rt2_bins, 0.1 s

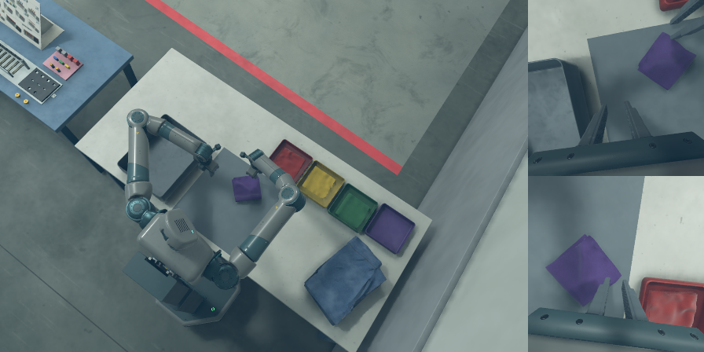R 632 -1 864, 4 -1 -100, 100 -3 4, 28. L 463 199 947, 0 0 -100, -3 -100 0, 40. Base. Camera -34 -400 2976, 30 16 -94, 58 -81 5

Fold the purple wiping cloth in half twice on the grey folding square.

0 128 129 127 128 130 128 187 128 128 128 128 128 128 175 128 128 128
